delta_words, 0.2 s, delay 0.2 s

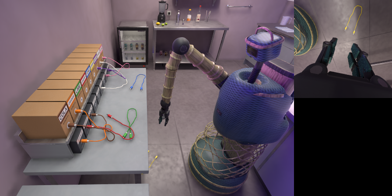R 161 1077 1029, 0 100 0, -87 0 49, 44. Base. Camera 1637, 0 61 79, 100 -1 0

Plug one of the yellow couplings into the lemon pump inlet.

R down 37 B500500500
